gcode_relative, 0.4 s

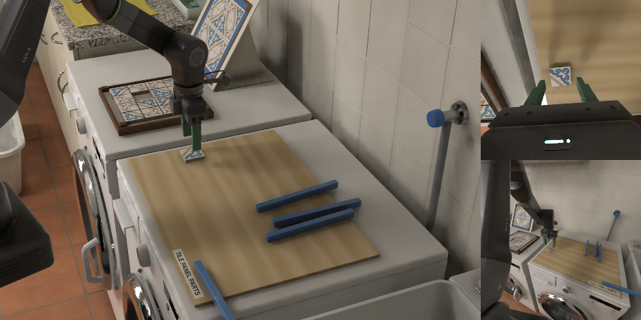R 583 -13 60, 0 0 -100, -24 -97 0, 62. Base. Camera -176 -1273 928, 49 69 -54, 81 -59 -1

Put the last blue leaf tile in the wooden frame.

G91 G1 X-0.1 Y0.4 Z-9.8
